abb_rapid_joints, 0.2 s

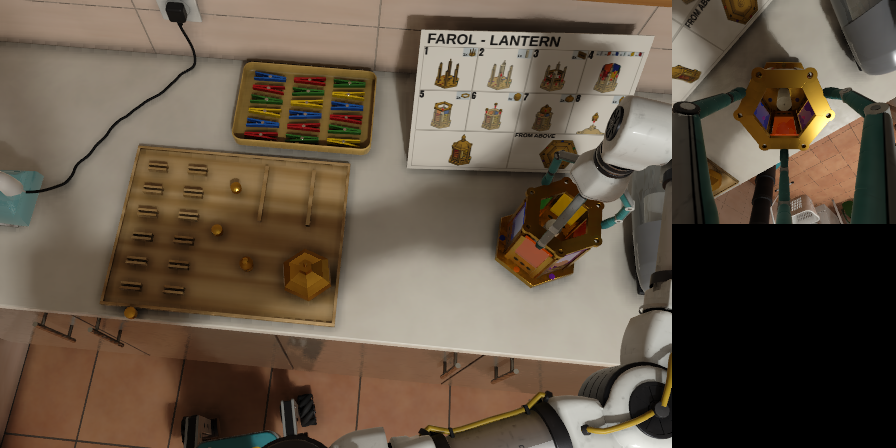R joints 66 91 -63 65 -92 93 -34, 382 -720 1071, -1 0 -100, -99 -15 1, 126, tips 0 -69 199, 60 36 199, -60 35 200. Torso joints 461. Base. Camera 63 -264 2041, 36 -6 -93, -16 -99 0
MoveAbsJ [66.1,90.5,-63.3,64.7,-91.5,93.0,-34.3], vmax, fine, tool0;
g_MoveTo 126.0;
Set_thumb [0.0,-69.0,199.4];
Set_index [60.1,35.7,199.4];
Set_middle [-59.7,35.1,200.0];
Set_torso [461.2];
Set_base [0.0,0.0,0.0];

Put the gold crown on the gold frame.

MoveAbsJ [65.7,90.7,-63.6,65.0,-91.1,92.3,-34.1], vmax, fine, tool0;
g_MoveTo 111.1;
Set_thumb [0.0,-48.5,199.6];
Set_index [31.6,18.2,199.4];
Set_middle [-33.5,19.9,199.9];
Set_base [0.0,-0.1,0.0];
